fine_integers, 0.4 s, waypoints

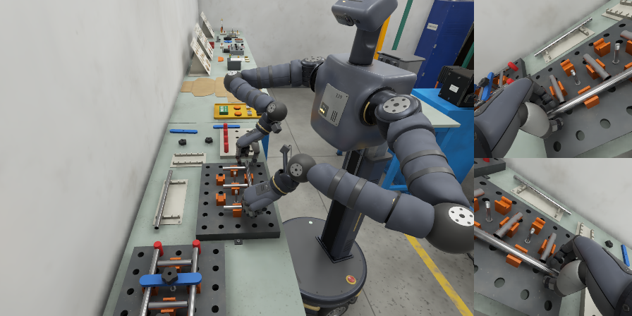R 415 -37 924, 4 14 -99, 97 -25 0, 13, tips 15 27 124, 15 67 125, 7 43 70, -10 41 62, -22 41 55. L 473 201 924, -4 -14 -99, -97 24 0, 13, tips 15 -27 125, 15 -67 126, 7 -43 69, -10 -41 62, -21 -39 57. Base. Camera 698 717 1504, -25 -78 -57, -95 30 1
41495,-3656,92364,-24030,-18708,-1778,1290,1494,2718,12430,1486,6677,12516,676,4339,6963,-1032,4082,6232,-2218,4061,5527,47305,20093,92392,18545,-23803,1351,1276,1531,-2721,12458,1463,-6675,12599,676,-4319,6853,-998,-4089,6238,-2139,-3927,5673,0,0,0

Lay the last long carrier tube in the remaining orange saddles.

41599,-3675,93951,-24032,-18706,-1776,1731,1497,2445,12430,1484,6974,12514,576,4439,7263,-1026,4109,6595,-2099,3908,5918,47416,20084,93981,18549,-23802,1348,1636,1529,-2410,12458,1564,-6877,12599,614,-4302,7171,-997,-4118,6505,-2139,-3927,5873,-1,1,-2
